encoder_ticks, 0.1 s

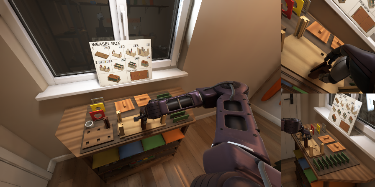R joints 101 65 -120 131 41 -68 93, 445 -225 115, 0 3 -100, 97 -23 -1, 35, tips 12 16 105, 21 63 106, 5 63 105, -9 34 54, -19 34 47. Torso joints 653. Base. Head -27 37. Camera 128 -43 588, 71 -36 -61, -46 -89 0
3197,2791,685,3541,2517,1269,3112,35,12,16,105,21,63,106,5,63,105,-9,34,54,-19,34,47,653,0,0,2048,1738,2473

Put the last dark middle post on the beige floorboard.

3230,2758,720,3537,2584,1235,3102,34,13,16,105,21,63,106,5,62,105,-9,34,54,-19,34,48,653,0,0,2048,1739,2473
